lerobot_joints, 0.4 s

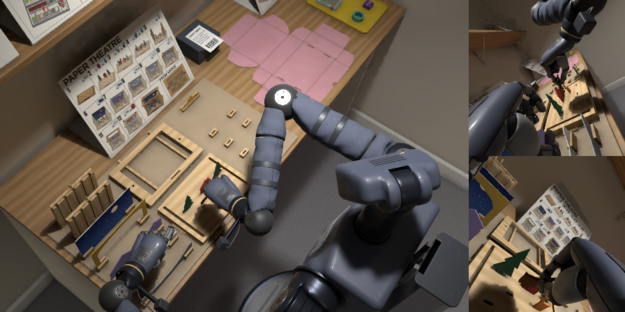R joints 94 -1 -111 118 36 -114 119, 452 30 939, 43 -22 -88, 90 -4 44, 0, tips 15 38 124, 17 52 126, 6 45 64, -10 42 57, -22 41 52. L joints 15 58 -11 107 121 -66 -63, 445 218 947, 10 -52 -85, -17 83 -53, 18, tips 17 -24 106, 17 -70 108, 6 -43 74, -10 -40 66, -22 -39 60. Torso joints 661. Base. Camera 83 539 2194, 27 -45 -85, -80 -60 7
{"right_j1.pos": 94.1, "right_j2.pos": -1.0, "right_j3.pos": -111.2, "right_j4.pos": 118.1, "right_j5.pos": 36.4, "right_j6.pos": -114.3, "right_j7.pos": 119.3, "right_grip.pos": 0, "right_thumb_x.pos": 14.7, "right_thumb_y.pos": 37.7, "right_thumb_z.pos": 124.0, "right_index_x.pos": 16.5, "right_index_y.pos": 52.2, "right_index_z.pos": 125.6, "right_middle_x.pos": 6.1, "right_middle_y.pos": 44.8, "right_middle_z.pos": 64.0, "right_ring_x.pos": -9.7, "right_ring_y.pos": 41.7, "right_ring_z.pos": 57.4, "right_little_x.pos": -21.8, "right_little_y.pos": 41.5, "right_little_z.pos": 52.0, "left_j1.pos": 14.5, "left_j2.pos": 57.7, "left_j3.pos": -11.2, "left_j4.pos": 107.3, "left_j5.pos": 120.9, "left_j6.pos": -66.5, "left_j7.pos": -63.4, "left_grip.pos": 19, "left_thumb_x.pos": 16.7, "left_thumb_y.pos": -23.7, "left_thumb_z.pos": 106.4, "left_index_x.pos": 17.0, "left_index_y.pos": -70.1, "left_index_z.pos": 108.0, "left_middle_x.pos": 6.4, "left_middle_y.pos": -43.2, "left_middle_z.pos": 74.3, "left_ring_x.pos": -9.9, "left_ring_y.pos": -40.5, "left_ring_z.pos": 66.2, "left_little_x.pos": -21.5, "left_little_y.pos": -39.1, "left_little_z.pos": 59.9, "t1.pos": 661.2, "forward.pos": 0.0, "left.pos": 0.0, "turn_left.pos": 0.0}

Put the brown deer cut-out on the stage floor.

{"right_j1.pos": 90.8, "right_j2.pos": -3.7, "right_j3.pos": -115.0, "right_j4.pos": 115.2, "right_j5.pos": 32.4, "right_j6.pos": -115.2, "right_j7.pos": 121.2, "right_grip.pos": 0, "right_thumb_x.pos": 16.7, "right_thumb_y.pos": 44.7, "right_thumb_z.pos": 122.0, "right_index_x.pos": 17.7, "right_index_y.pos": 45.4, "right_index_z.pos": 123.4, "right_middle_x.pos": 6.1, "right_middle_y.pos": 44.8, "right_middle_z.pos": 64.0, "right_ring_x.pos": -10.2, "right_ring_y.pos": 42.2, "right_ring_z.pos": 57.3, "right_little_x.pos": -21.5, "right_little_y.pos": 41.5, "right_little_z.pos": 51.9, "left_j1.pos": 14.5, "left_j2.pos": 57.7, "left_j3.pos": -11.3, "left_j4.pos": 107.2, "left_j5.pos": 121.0, "left_j6.pos": -66.4, "left_j7.pos": -63.6, "left_grip.pos": 19, "left_thumb_x.pos": 16.7, "left_thumb_y.pos": -23.8, "left_thumb_z.pos": 105.9, "left_index_x.pos": 16.9, "left_index_y.pos": -69.9, "left_index_z.pos": 108.3, "left_middle_x.pos": 5.6, "left_middle_y.pos": -43.2, "left_middle_z.pos": 74.4, "left_ring_x.pos": -10.0, "left_ring_y.pos": -40.6, "left_ring_z.pos": 65.6, "left_little_x.pos": -21.2, "left_little_y.pos": -39.1, "left_little_z.pos": 59.3, "t1.pos": 662.3, "forward.pos": 0.1, "left.pos": 0.0, "turn_left.pos": 0.0}
